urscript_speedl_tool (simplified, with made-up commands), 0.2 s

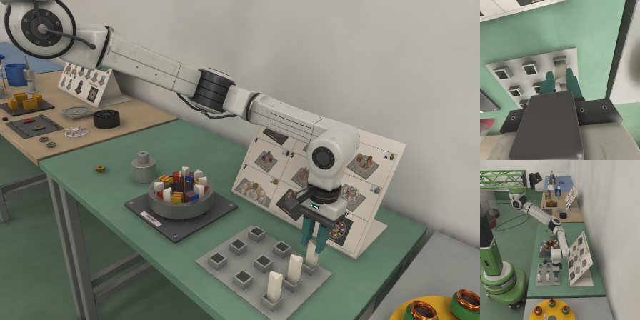R 191 531 647, 0 100 0, 74 0 -68, 25. Base. Camera 616, 2 46 89, 100 -5 0

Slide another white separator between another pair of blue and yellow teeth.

speedl(in_tool([-0.004, 0.003, 0.003, 0.00, 0.00, 0.00]), a=5)
rq_move(255)
set_base([0.000, 0.000, 0.00])
